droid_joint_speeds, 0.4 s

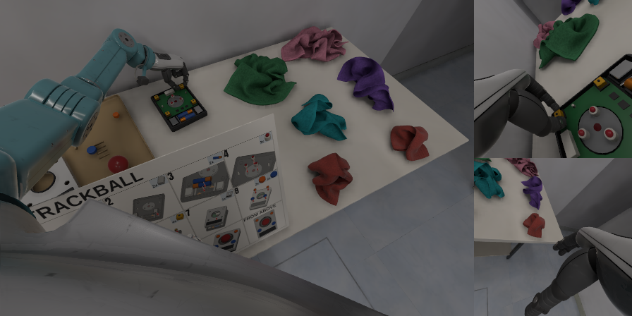R joints -7 53 26 130 54 -84 19, 391 -410 189, 0 0 -100, 100 0 0, 96, tips 15 -12 123, 21 106 124, 4 106 125. L joints 52 33 -18 37 75 -57 -65, 621 409 31, 11 -6 -99, -83 55 -12, 6, tips 15 -32 124, 16 -61 126, 7 -45 63. Torso joints 330. Base. Head 20 60. Camera 123 23 569, 47 17 -87, 34 -94 0

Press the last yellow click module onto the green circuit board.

[0.00, 0.00, 0.00, 0.00, 0.00, 0.00, 0.00, 0.00, 0.000, 0.000, 0.000, 0.000, 0.000, 0.000, 0.000, 0.000, 0.000, 0.00, 0.00, 0.00, 0.00, 0.00, 0.00, 0.00, 0.91, 0.000, 0.000, 0.000, -0.001, -0.004, 0.000, 0.000, 0.000, 0.000, 0.000, 0.000, 0.000, 0.000, 0.00, 0.00]
